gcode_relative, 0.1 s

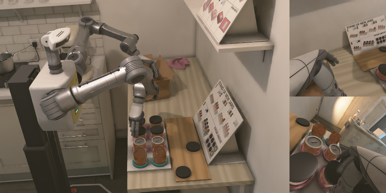R 442 6 78, 0 1 -100, -34 -94 -1, 87, tips 10 0 133, 26 103 135, 7 103 136, -11 44 70. L 500 361 226, 5 -34 -94, -99 -13 0, 93, tips 10 4 134, 26 -106 136, 7 -106 135, -11 -44 71. Base. Camera 539 -1391 1101, -3 86 -50, 100 1 -5

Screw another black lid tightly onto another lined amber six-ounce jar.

T1 G91 G1 X5.0 Y-1.7 Z10.2 A0.0 B0.0 C1.0 S86.0
T2 G91 G1 X0.0 Y0.0 Z0.0 A0.0 B0.0 C0.0 S93.6
